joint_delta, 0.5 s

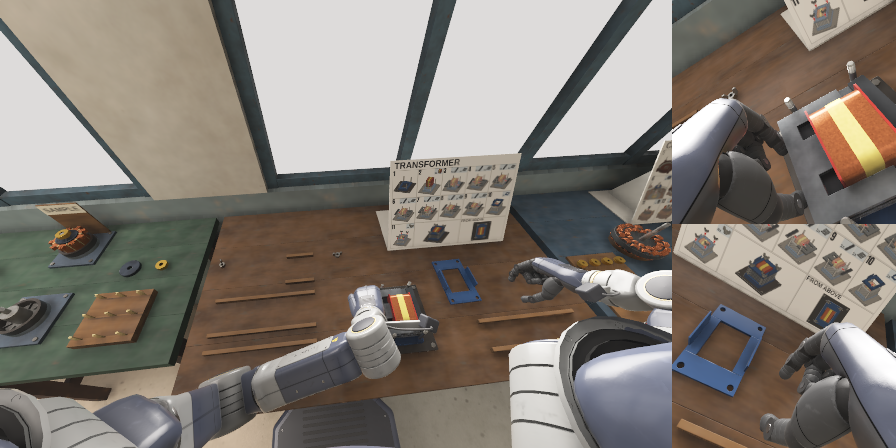R joints -59 -54 103 96 82 -77 -29, 306 -500 917, 1 19 -98, 100 -1 1, 24, tips 15 20 124, 15 74 125, 6 44 74, -10 41 66, -21 39 59. L joints -28 17 -49 104 -21 -96 75, 301 -131 867, 0 -19 -98, -100 1 -1, 24, tips 14 -20 125, 15 -74 125, 6 -43 74, -10 -40 66, -21 -39 59. Torso joints 594. Base. Camera 109 -10 1454, 65 -7 -76, -10 -99 0

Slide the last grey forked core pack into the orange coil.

Rt501500500i500500500m500500500r500500500l500500500 L479525505477514496518501t501500499i500501500m500500499r500500500l500500500
